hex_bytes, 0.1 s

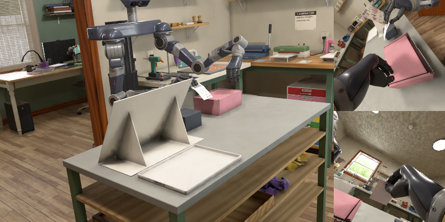R 114 366 1763, 84 27 -47, 20 -96 -18, 0, tips 16 43 123, 21 53 124, 4 54 125, -12 53 121, -28 51 109. L 328 400 1929, -2 100 -3, 49 4 87, 4, tips 15 -37 125, 21 -56 125, 4 -57 125, -12 -57 122, -27 -59 110. Base. Camera 1385, -2 27 96, 100 9 0

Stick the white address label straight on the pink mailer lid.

846802815800800800FFF800800800800800800800800800800800800800800800800800800800800800F63800800800800800800800800800800800800800800800800800800
